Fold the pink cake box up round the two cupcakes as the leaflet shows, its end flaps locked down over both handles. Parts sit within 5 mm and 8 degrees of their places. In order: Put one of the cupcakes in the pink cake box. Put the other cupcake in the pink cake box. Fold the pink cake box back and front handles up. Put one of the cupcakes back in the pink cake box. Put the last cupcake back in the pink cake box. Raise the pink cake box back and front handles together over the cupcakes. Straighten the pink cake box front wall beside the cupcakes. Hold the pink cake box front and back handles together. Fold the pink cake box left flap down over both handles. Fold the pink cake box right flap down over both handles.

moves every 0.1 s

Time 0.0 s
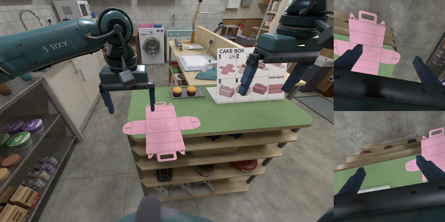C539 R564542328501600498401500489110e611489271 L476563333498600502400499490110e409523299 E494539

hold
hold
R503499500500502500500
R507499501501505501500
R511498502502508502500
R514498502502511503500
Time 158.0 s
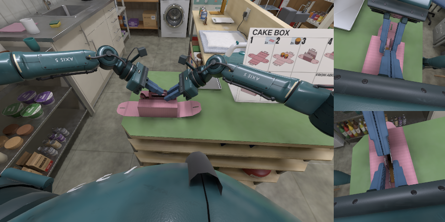C549 R500592354422563502502500600018e592551297 L497587355576565497495500400000e395537310 E512549

hold
hold
L500500499500499500514
L499500498500499500510
L498499499
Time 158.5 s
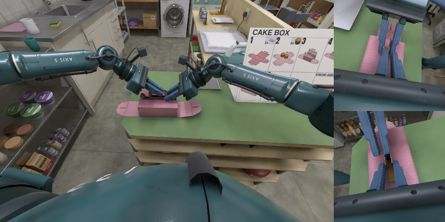C549 R500592354422563502502500600018e591551297 L497586354576565497496500400010e395537309 E512549

L496498500
L493494500
L491491501
R500502499500500500497 L490490501
R500502499500500500504 L489490501501500500505
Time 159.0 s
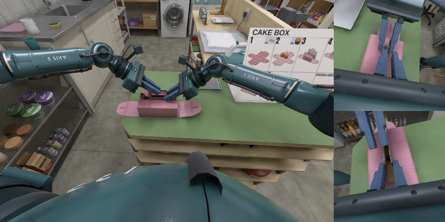C549 R500592354422563502502500600015e592551297 L494584353576565497496500400010e392536307 E512549

R501503499 L489489502
R501502499500500499496 L490491500
R500502498 L484497501499500502497
R500502498499500500495 L474503502500500504500e491496489
L462508503500500505500e488495485
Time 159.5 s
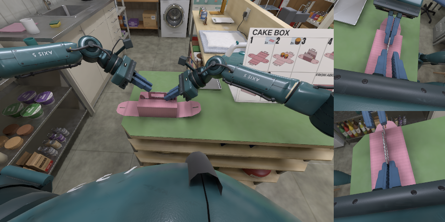C549 R500592353422563502502500600003e592551297 L485581354574567498496501400012e388535303 E512549

R500502499 L457510502500501506500e486500484
R500502499 L472507501e491502488
R500502499 L491502501
hold
hold
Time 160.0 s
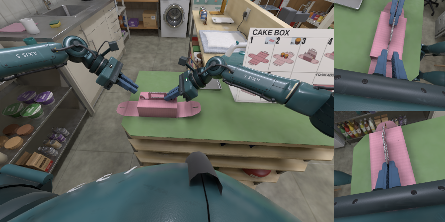C549 R500592352422563502502500600003e592551297 L473583355570571497495500400012e384535298 E512549

L491502501500500502500
L481504501500500503500
L470507502500500504500
L462510503500500505500
L458515504500500506500
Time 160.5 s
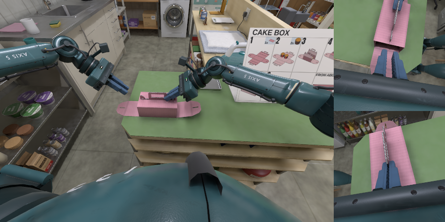C549 R500592352422563502502500600003e592551297 L461586356566575497495500400012e381535294 E512549

L457521505500500507500
L462527503500500507500
L470531501500500507500
L481532499500500505500
L491530499
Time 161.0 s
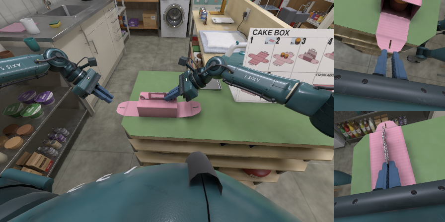C549 R500592352422563502502500600003e592551297 L442601357557582497495500400012e379538290 E512549

L498525500e503501506
L501518501e503502504
L501510501e502501504
Le501501501
hold
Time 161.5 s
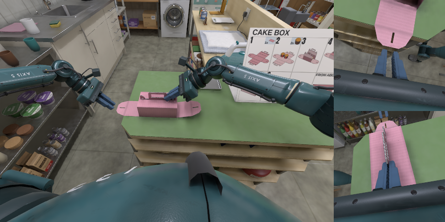C549 R500592352422563502502500600003e592551296 L442609357557582497495500400012e380539292 E512549

hold
R500502500500500499504 L500507499500500501500
L501514499
L503515499
L505512500
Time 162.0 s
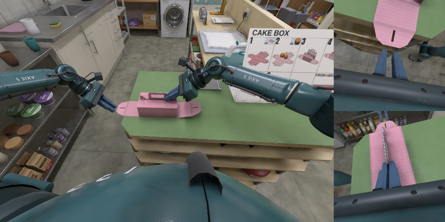C549 R500593353422563502503500600003e592551296 L443614356556583497495500400012e381540293 E512549

L507506500500500501500
L508499500500500502500
L506492500500500504500
L502487500500500506500
L500484500500500508500
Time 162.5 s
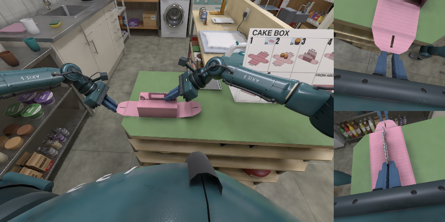C549 R500593353422563502503500600003e592551296 L446613356551586497495499400012e382539294 E512549

L501482501501500510500
L503479500501500512500
L505477499500500514500
L508478500500500517500e511483514
L510479501500500518500
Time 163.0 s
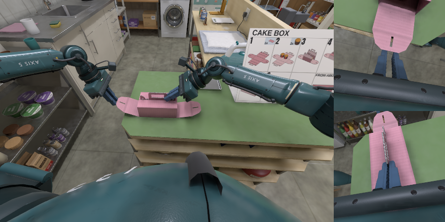C549 R500593353422563502503500600003e592551297 L447601356528596498495499400012e384533298 E512549

L513479501500500517500
L517480501500500516500
L522484500500500514500
L526488499500500511500
L527492499500501506500
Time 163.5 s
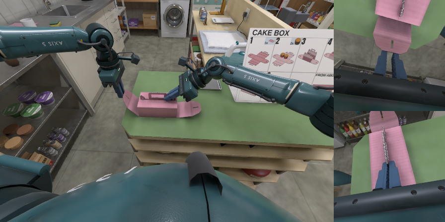C549 R500593353422563502503500600003e592551297 L457591356500600498496498400012e397525310 E512549

L526494499
L522497499500500500500
L517499499
L510500500
hold
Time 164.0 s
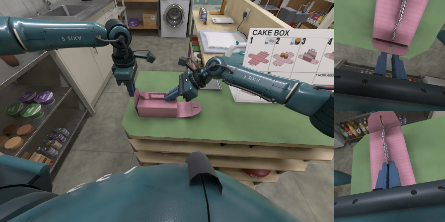C549 R500593353422563502503500600003e592551297 L468590356498600499495498400012e404523315 E512549

L500501500
hold
hold
hold
L506500500
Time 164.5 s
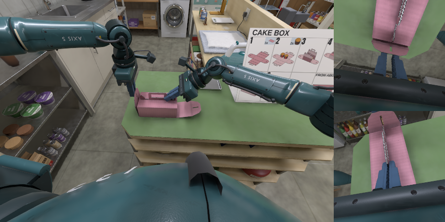C549 R500593353422563502503500600003e592551297 L468590356498600499495499400012e404523315 E512549

L512500499
L514501499
L512503499
L510505499e508498504
L508506500
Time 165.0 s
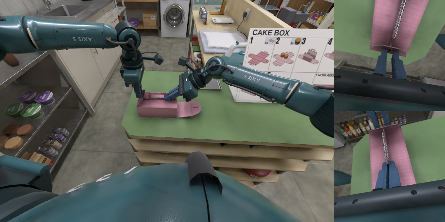C549 R500592353422563502503500600003e592551297 L474591355498600499495499400012e409523318 E512549

L505504500
hold
L500501500
hold
hold
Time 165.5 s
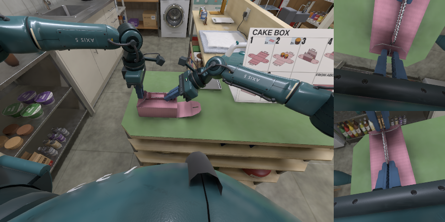C549 R500592353422563502503500600003e592551297 L475592355498600499495499400012e410523319 E512549

hold
hold
L499501500
hold
hold
hold
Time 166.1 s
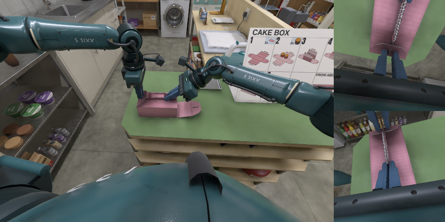C549 R500592353422563502503500600003e592551297 L475592355498600499495499400012e410523319 E512549

hold
L502505501
L504509501
L504510501
L503509500
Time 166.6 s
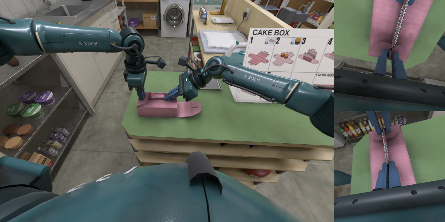C549 R500592353422563502503500600003e592551297 L476595355498600499495499400012e411524319 E512549

L502507500
hold
hold
R500502500500500500514 L503500500500501492500
R500501500500500500510 L503497500500501485500
